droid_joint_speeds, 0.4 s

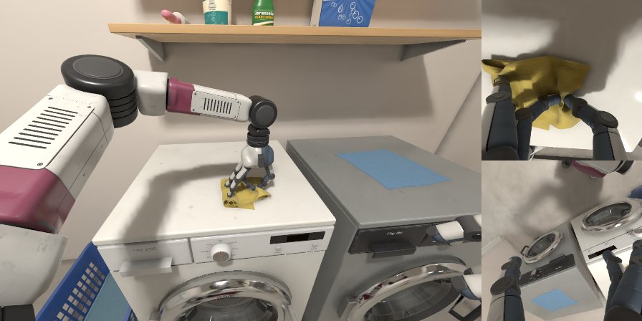R joints 160 39 87 114 121 92 146, 519 -120 1051, 16 6 -98, -35 94 0, 126, tips 0 -76 145, 23 103 129, 0 74 147, -23 103 129. L joints 153 44 50 89 -66 -76 171, 679 312 866, 0 0 -100, 73 -68 0, 3, tips 0 13 143, 23 -87 141, 0 -8 144, -23 -83 143. Torso joints 59. Camera 289 57 1211, 68 55 -48, 63 -78 0

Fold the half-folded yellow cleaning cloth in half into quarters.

[0.00, 0.00, 0.00, 0.00, 0.00, 0.00, 0.00, 0.00, 0.000, 0.000, 0.000, 0.000, 0.000, 0.000, 0.000, 0.000, 0.000, 0.000, 0.000, 0.000, 0.01, 0.00, 0.00, 0.00, 0.01, -0.01, 0.00, 1.00, 0.000, -0.013, -0.003, 0.000, 0.005, 0.002, 0.000, 0.018, -0.005, 0.000, 0.008, 0.004, 0.000]
